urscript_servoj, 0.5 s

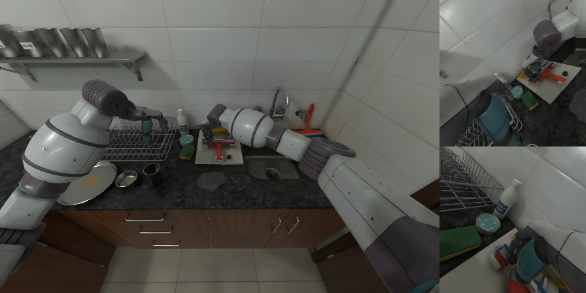R joints 88 17 -77 71 47 -58 36, 885 63 71, 1 -2 -100, 93 38 0, 26, tips 20 37 153, 34 85 154, 9 82 155. L joints 56 45 -20 117 50 -92 21, 689 271 245, 0 0 -100, -97 26 0, 86, tips 21 -5 153, 30 -111 155, 6 -112 154. Torso joints 508. Base. Head 0 42. Camera 181 -2 644, 74 0 -67, 0 -100 0
servoj([1.5319, 0.3044, -1.3480, 1.2465, 0.8260, -1.0154, 0.6237]) # right
rq_move(199) # right
set_thumb([0.020, 0.037, 0.153]) # right
set_index([0.034, 0.085, 0.154]) # right
set_middle([0.009, 0.082, 0.155]) # right
servoj([0.9854, 0.7837, -0.3562, 2.0355, 0.8678, -1.6035, 0.3691]) # left
rq_move(71) # left
set_thumb([0.021, -0.005, 0.153]) # left
set_index([0.030, -0.111, 0.155]) # left
set_middle([0.006, -0.112, 0.154]) # left
set_torso([0.508])
set_base([0.000, 0.000, 0.0000])
set_head([-0.0015, 0.7346])

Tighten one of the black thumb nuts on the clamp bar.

servoj([1.5316, 0.2795, -1.2694, 1.0445, 1.3912, -0.9392, -0.3782]) # right
rq_move(201) # right
set_thumb([0.022, 0.038, 0.153]) # right
set_index([0.034, 0.081, 0.154]) # right
set_middle([0.009, 0.080, 0.155]) # right
servoj([0.9837, 0.7842, -0.3564, 2.0348, 0.8677, -1.6027, 0.3686]) # left
rq_move(70) # left
set_middle([0.006, -0.112, 0.155]) # left
set_base([0.000, 0.000, -0.0003])
